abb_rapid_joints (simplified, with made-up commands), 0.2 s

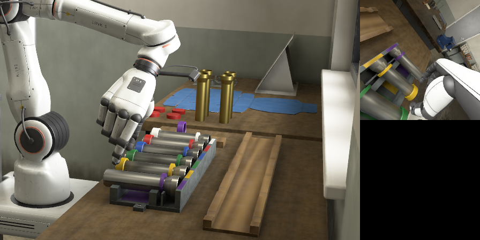R joints 1 -21 125 -67 111 52, 326 -111 86, -28 10 -96, -2 -99 -10, 44, tips 21 22 176, 21 112 178, 9 61 105, -14 57 94, -30 55 84. Torso joints 342. Camera 750 -1450 495, -20 95 -23, 97 22 5
MoveAbsJ [0.8,-20.7,125.1,-67.3,110.6,52.4], v10, fine, tool0;
g_MoveTo 43.8;
Set_thumb [20.9,21.6,176.4];
Set_index [21.1,112.0,177.8];
Set_middle [8.9,61.4,105.3];
Set_ring [-14.4,56.8,93.8];
Set_little [-30.5,55.4,84.1];
Set_torso [341.9];

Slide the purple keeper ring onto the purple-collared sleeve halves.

MoveAbsJ [-1.1,-20.4,122.1,-69.3,115.4,49.9], v150, fine, tool0;
g_MoveTo 44.4;
Set_thumb [21.0,21.0,176.4];
Set_index [21.1,112.5,177.8];
Set_middle [8.9,61.5,105.4];
Set_ring [-14.4,56.7,93.7];
Set_little [-29.8,55.4,83.8];
